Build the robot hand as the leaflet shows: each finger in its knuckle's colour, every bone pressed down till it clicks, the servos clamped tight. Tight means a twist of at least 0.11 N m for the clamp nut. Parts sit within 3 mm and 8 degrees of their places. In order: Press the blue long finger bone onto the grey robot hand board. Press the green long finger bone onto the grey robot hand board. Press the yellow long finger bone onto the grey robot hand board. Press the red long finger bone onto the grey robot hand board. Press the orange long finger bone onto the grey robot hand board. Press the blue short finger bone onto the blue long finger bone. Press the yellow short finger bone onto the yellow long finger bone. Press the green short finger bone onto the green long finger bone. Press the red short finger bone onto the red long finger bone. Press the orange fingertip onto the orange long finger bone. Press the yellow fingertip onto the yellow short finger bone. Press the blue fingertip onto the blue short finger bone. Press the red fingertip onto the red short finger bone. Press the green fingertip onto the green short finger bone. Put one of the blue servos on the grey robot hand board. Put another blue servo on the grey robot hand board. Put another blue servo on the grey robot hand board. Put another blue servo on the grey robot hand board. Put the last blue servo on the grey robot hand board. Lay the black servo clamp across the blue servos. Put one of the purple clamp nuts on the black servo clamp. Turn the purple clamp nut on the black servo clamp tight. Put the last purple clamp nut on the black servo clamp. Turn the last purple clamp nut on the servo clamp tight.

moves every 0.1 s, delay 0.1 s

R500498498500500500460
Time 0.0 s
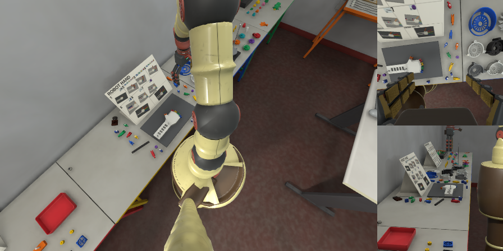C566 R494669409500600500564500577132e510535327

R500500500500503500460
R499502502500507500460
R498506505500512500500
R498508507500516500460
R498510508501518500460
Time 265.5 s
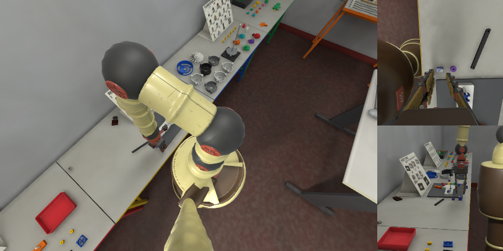C566 R455725312500600500417500556033e472553304

hold
hold
hold
hold
hold
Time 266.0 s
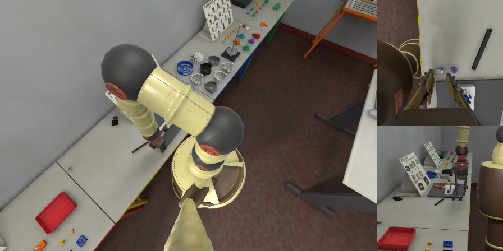C566 R455726312499600500417499556033e472554304

R502500500
R502502500
R502503500
R501503500
R501503501
R501504501
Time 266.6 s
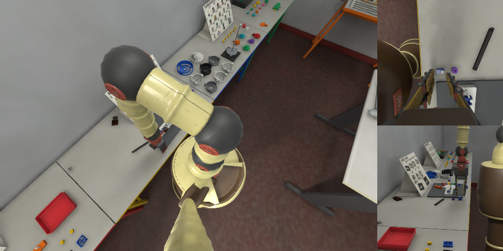C566 R456727312500600500417500556033e471555305

R501504500
R501504500
R501504500
R501504500
R501504500
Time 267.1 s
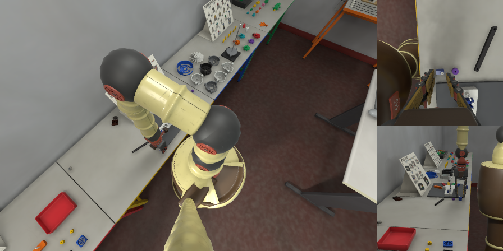C566 R455730312500600500417500556033e469558306

R501504500
hold
hold
hold
R502499500
hold
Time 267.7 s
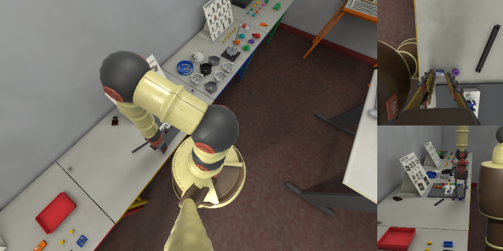C566 R455732312500600500417500556033e468559306

R501499500500500500467
hold
hold
hold
hold
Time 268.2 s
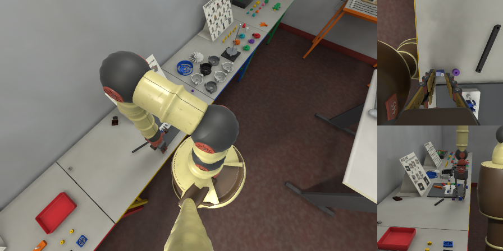C566 R456732312500600500417500556025e467560306

hold
hold
hold
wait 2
R501485500
R501471502
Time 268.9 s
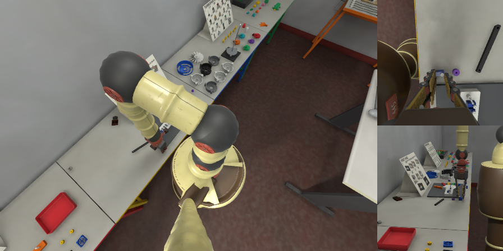C566 R456732312500600500417500556022e467560306

R499462510
R499463520
R497469534499500499500
R498478544
R499489549
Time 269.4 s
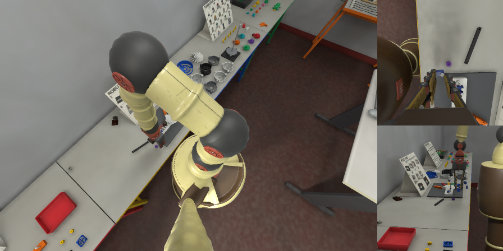C566 R454717319499600500417499556022e479547305

R502495549
R505500547
R507502544
R507507535
R505511526
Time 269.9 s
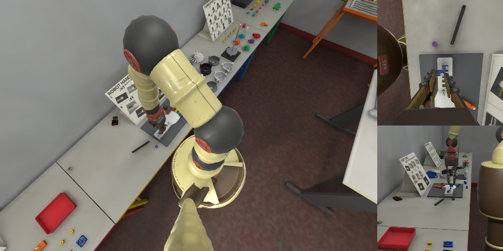C566 R455715342500600498417501557022e483549317

R503515514
R502516506
R501515501
R502513499
hold
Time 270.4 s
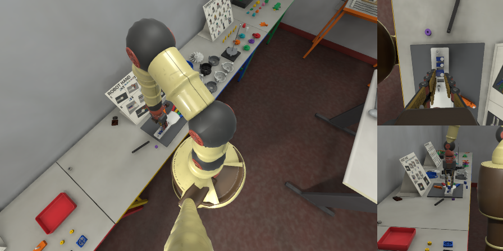C566 R457723349500600499417501556022e480555324

R501501500
hold
hold
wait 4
R500499500
hold
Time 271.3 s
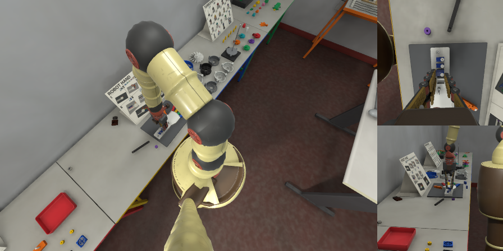C566 R456725349500600499417500556022e479556325

R500500500
R500500500
hold
hold
R501499500
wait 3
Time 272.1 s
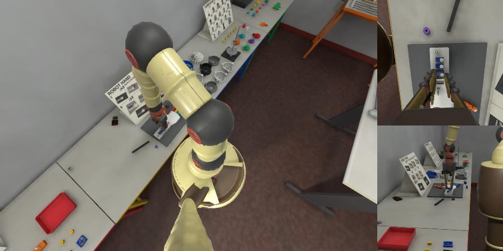C566 R456725349500600499417500556022e478557325

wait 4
R501499500
R501500500
hold
R501500500
R501500500
R501501500
R501502500
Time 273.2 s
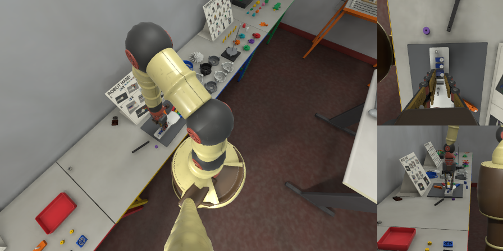C566 R456726349500600499417500556022e478557326

R501499500
hold
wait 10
R501500499
R501501500
hold
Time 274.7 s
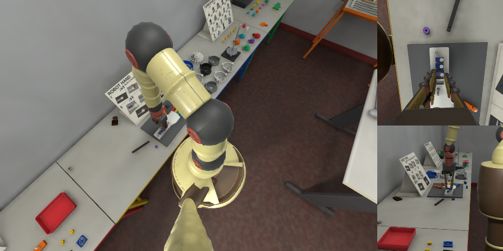C566 R456726349500600499417500556022e478557326

R501499500
hold
hold
hold
hold
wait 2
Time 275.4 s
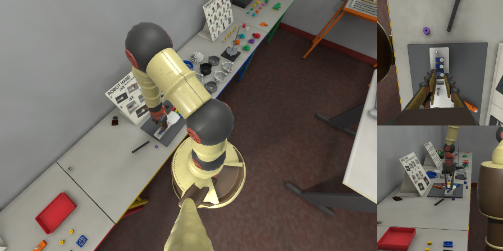C566 R456726349500600499417501556022e478557326

hold
R501498500
R501498499
hold
R501499499
R501500499
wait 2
R501499499
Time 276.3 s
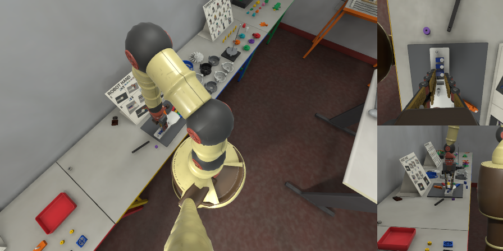C566 R456726349500600500417500556022e478557326

R501500500
hold
R501501500
R501501500
R501501500
R501501500
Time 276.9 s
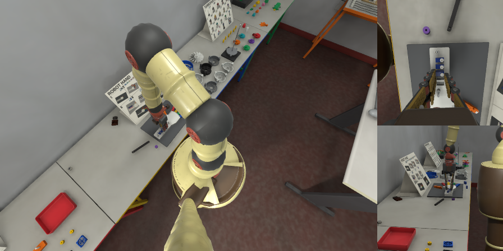C566 R456727349500600499417500556022e478558326

R501501500
R501501499
R501501499
R501502499
hold
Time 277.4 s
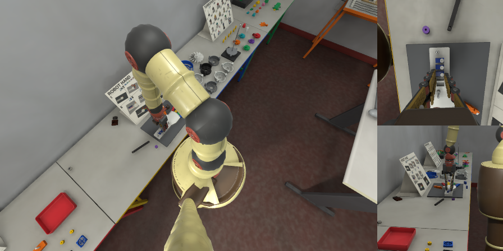C566 R456728349500600500417500556022e477559327

R501499500
hold
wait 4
R501499500500500500514
R501499500500500500508
hold
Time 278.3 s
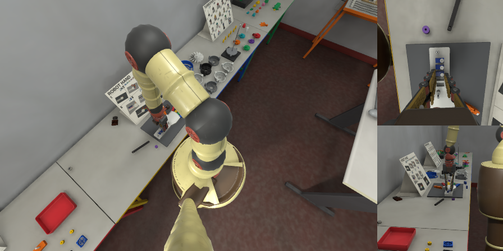C566 R456728349500600499417500556022e477559327

hold
hold
hold
hold
hold
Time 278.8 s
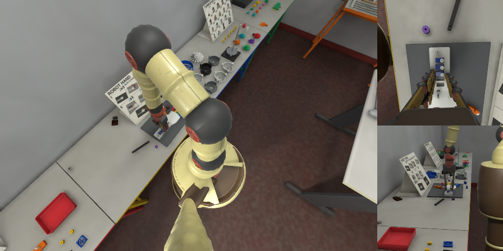C566 R456728349500600499417500556031e477559327

hold
hold
R502486500
R503474501
R511467507501503501500
R522470513500507500500
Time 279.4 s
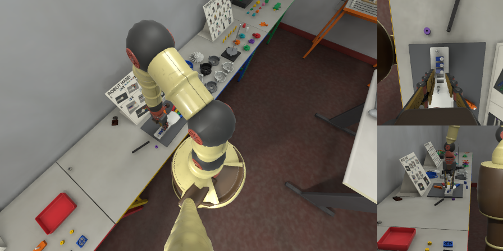C566 R457722349500600500417500556030e480555324

R531479521500510500500
R535488525500511500503
R538496527500512500500
R538498528500513500500
R539501526500512499500
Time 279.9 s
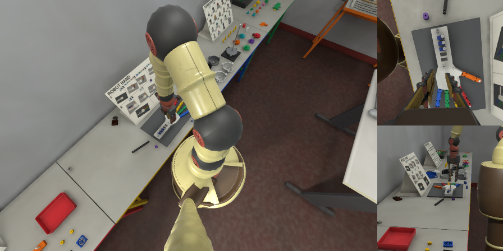C566 R472715360498600500429499570031e492549325

R539502524500512499500
R539504524501512499500
R539506525501513499500
R540506526501513499500
R540506526500512499500
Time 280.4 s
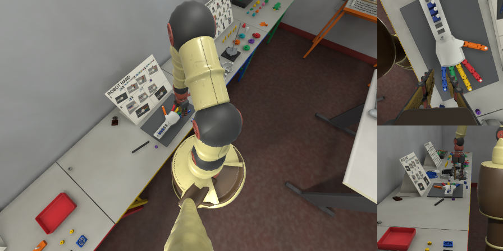C566 R491717373498600500445499584033e503551334

R539504526500512499500
R539503525500512499500
R540502525501513499500
R540502525501513499500
R540503525501512499500
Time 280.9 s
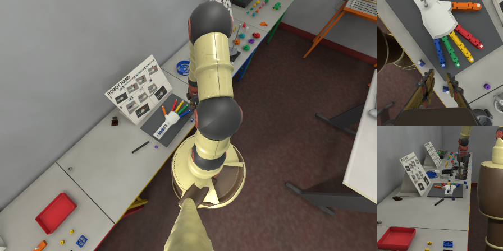C566 R511719386498600500464499593033e514555342

R538503525500512499500
R533506521500510499500
R526509516500508499500
R516512508501505499500
R507513502
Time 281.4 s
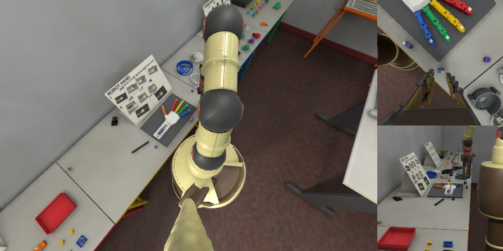C566 R526723397498600500481500598033e524560348

R501509499501501499500
hold
hold
R501498498
hold
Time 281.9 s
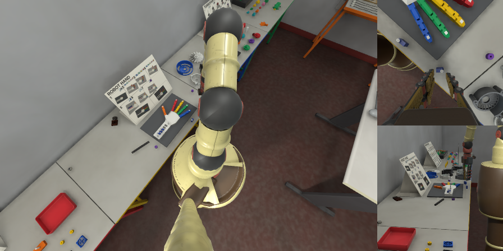C566 R527726397499600500482499598033e525563351

hold
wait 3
R499498498
hold
hold
hold
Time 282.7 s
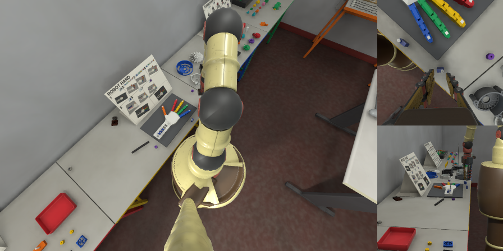C566 R527726397499600501482499598033e525563351

hold
R499500499
R499502498500499500500
R498504498
R498503499
R499503499
R500503499
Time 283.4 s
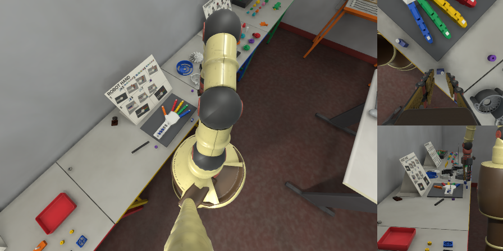C566 R526728397499600500481500598033e524564352

R500504499
R500503500
R500503499
R501503499
R501503499
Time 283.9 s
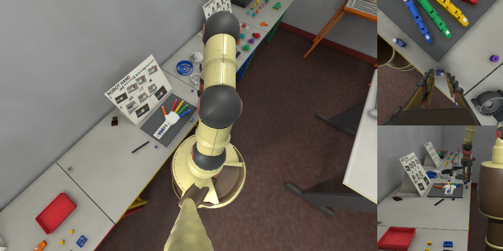C566 R526731397499600500481500598033e524566353

R500503499
hold
hold
R500499499
hold
hold
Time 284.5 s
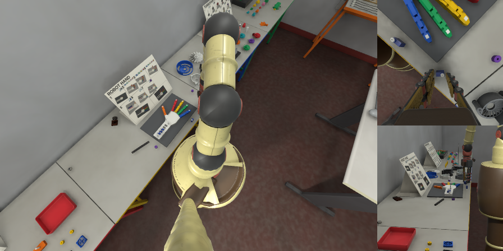C566 R526732397499600500481499598033e524568354

R501498499
R501498499500500500467
hold
hold
hold
hold
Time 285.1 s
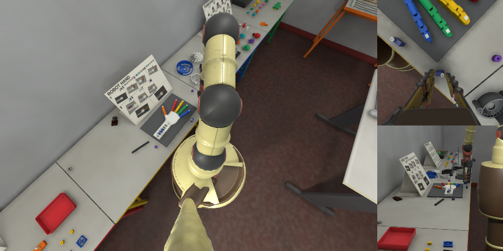C566 R527733397499600500481500598031e524568354

hold
hold
hold
hold
hold
R500486498
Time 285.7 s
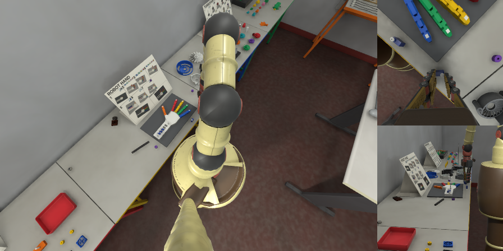C566 R527733397499600500481500598022e524568354

R499473497500499500500
R491465493500497500500
R481468486500494500500
R471476480500491499500
R465484477499488500500
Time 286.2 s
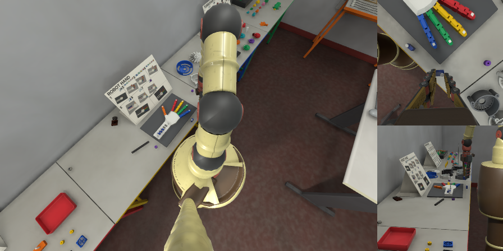C566 R521720394500600501476499597022e522559347

R462488474499487500500
R463488475499487501500
R462489475500487501500
R461491475499488501500
R459493475499488501500
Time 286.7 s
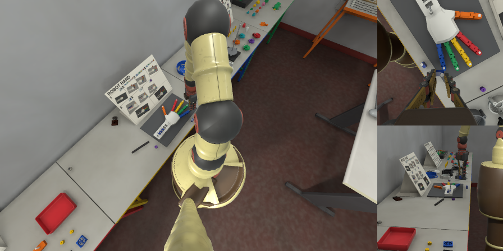C566 R503715382500600501455500589022e511552338

R459495475499487501500
R460497474500487501500
R461498474500487501500
R461497475500488501500
R461497475499488501500
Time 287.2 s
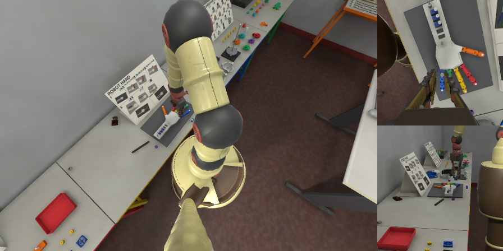C566 R483713370501600500437500577022e500549330

R461497475499488501500
R461499474499487501500
R463503472500488502500
R467508473500489502500
R477512479499492502500
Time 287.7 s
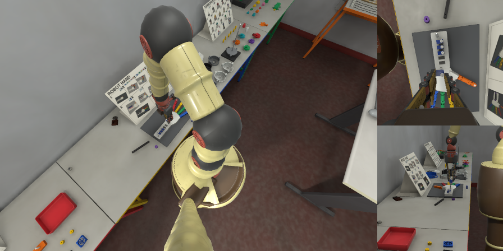C566 R464714357501600501422500563022e490549324

R486516488499495501500
R495517495
R499517498500499501500
R502514499
R502512499
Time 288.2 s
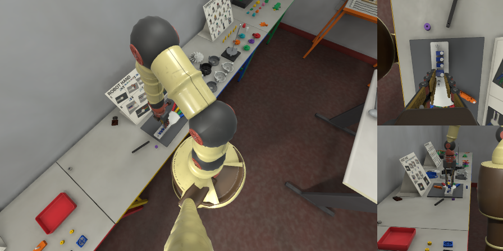C566 R459722352500600500418500557022e482554325

R500506500
hold
hold
hold
hold
hold
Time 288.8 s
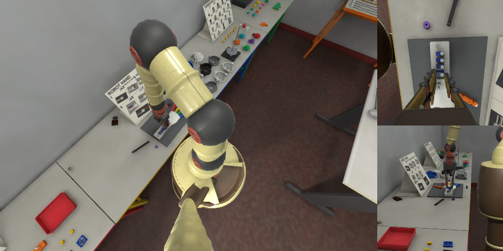C566 R459725352500600500418500557022e481557327

hold
hold
hold
R502499500
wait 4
R500499500
R500500500
R500500501
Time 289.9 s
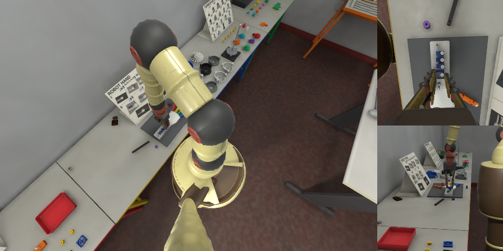C566 R459725352500600500418500557022e481557327

hold
R501500500
hold
hold
hold
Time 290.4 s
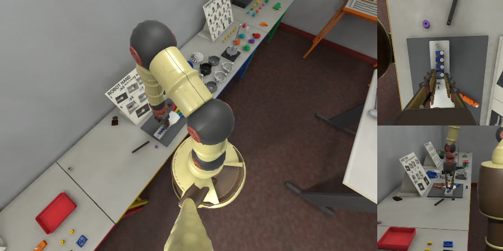C566 R459726352500600500418500557022e480557328

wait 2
R501500500
hold
R501500499
R501501499
hold
R501501500
R501501500
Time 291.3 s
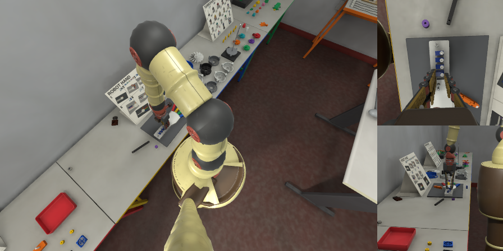C566 R459726352499600500418500557022e480558328

R501502500
R501502500
R501501500
R501501500
R500501500
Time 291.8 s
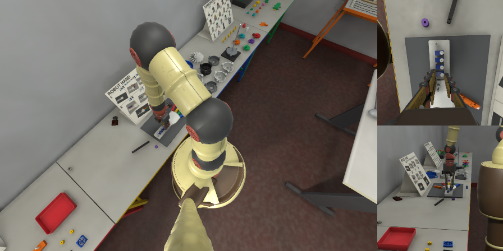C566 R459728353500600500418500557022e479559329

R500501500
R500501499
R501499500
hold
hold
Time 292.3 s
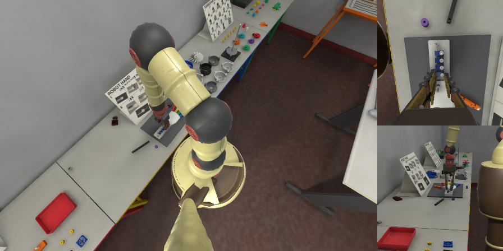C566 R459728353500600500418500557022e479560329

hold
hold
hold
R500499499500500500514
R500499499500500500508
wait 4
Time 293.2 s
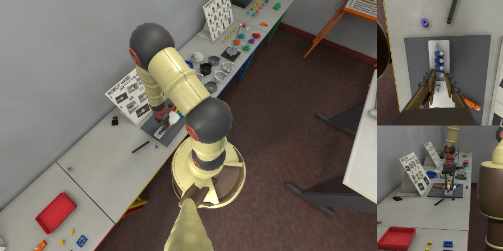C566 R459729353500600500418500557030e479560329

hold
hold
R501486499
R502474499500501500500
R508467502500507500500
R516473504500514500500
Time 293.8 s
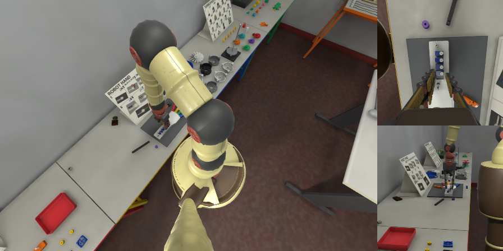C566 R459724352499600500418500557030e481556326

R519482508500518500500
R521491509499519500503
R521495510499520500500
R522496510500520500500
R522497508501520499500
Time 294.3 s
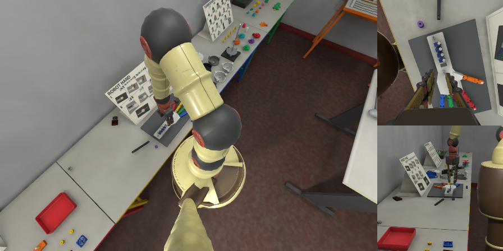C566 R467716356499600499438500579030e490550325

R522498507501520499500
R521500507500520499500
R522501507500519500500
R523503507500519500500
R523503506500520500500
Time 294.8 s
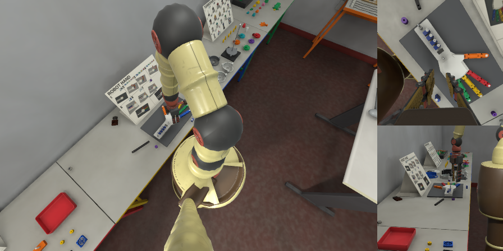C566 R478716360499600500469500595033e496549328

R522504506500520499500
R521503506500519499500
R522503506500519499500
R522503506500520500500
R522503505501520500500
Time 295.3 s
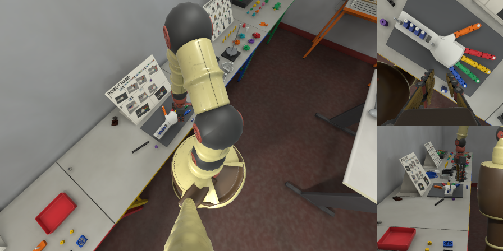C566 R489718364499600499502501600033e501551331

R522502505501520499500
R522502505500519499500
R522503505500519499500
R522506505500519500500
R520508505500518500500
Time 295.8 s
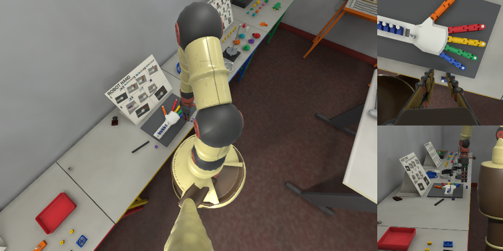C566 R499721367499600500536501593033e507552335

R514512503500512499500
R507514501501506499500
R502509499501502499500
R500502499
hold
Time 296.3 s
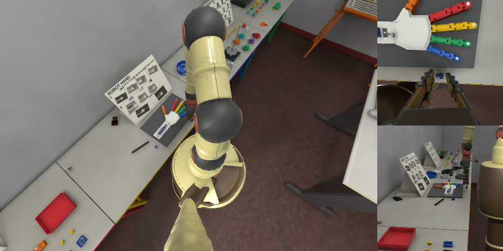C566 R505727369499600500553500585033e510557340

hold
hold
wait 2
R500499498
hold
hold
